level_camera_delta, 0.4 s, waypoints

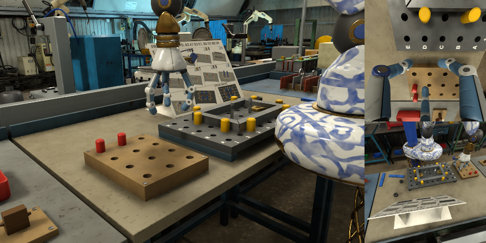R -35 180 742, 1 100 0, 26 0 -97, 73, tips 0 -38 147, 33 19 147, -50 29 147. Base. Camera 298, -1 29 96, 100 2 0

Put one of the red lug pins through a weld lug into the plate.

R388512441500500501501t500500500i500501500m500499500 B500500500
